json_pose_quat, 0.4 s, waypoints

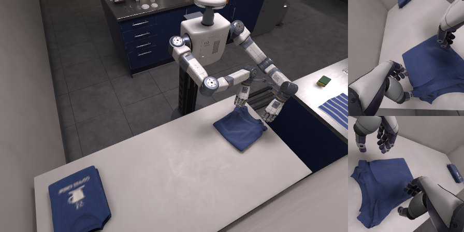R 445 108 161, -10 7 -99, 73 -67 -12, 45, tips 15 17 125, 21 77 125, 4 77 125, -12 77 122, -28 79 110. L 612 180 171, -5 12 -99, -35 93 13, 45, tips 15 -17 124, 21 -77 126, 4 -77 125, -13 -77 122, -28 -80 110. Base. Camera 1020 -689 1183, -53 25 -81, 43 90 0
{"right": {"position": [0.445, 0.108, 0.161], "rotation": [0.052, -0.913, -0.403, 0.030], "gripper": 0.045, "thumb": [0.015, 0.017, 0.125], "index": [0.021, 0.077, 0.125], "middle": [0.004, 0.077, 0.125], "ring": [-0.012, 0.077, 0.122], "little": [-0.028, 0.079, 0.110]}, "left": {"position": [0.612, 0.180, 0.171], "rotation": [0.016, 0.180, -0.981, -0.063], "gripper": 0.045, "thumb": [0.015, -0.017, 0.124], "index": [0.021, -0.077, 0.126], "middle": [0.004, -0.077, 0.125], "ring": [-0.013, -0.077, 0.122], "little": [-0.028, -0.080, 0.110]}, "base": [0.000, 0.000, 0.000]}

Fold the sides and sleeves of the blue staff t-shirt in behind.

{"right": {"position": [0.458, 0.065, 0.093], "rotation": [0.003, -0.959, -0.283, 0.001], "index": [0.021, 0.076, 0.125]}, "left": {"position": [0.641, 0.100, 0.104], "rotation": [0.002, 0.101, -0.995, -0.010], "little": [-0.028, -0.079, 0.110]}}
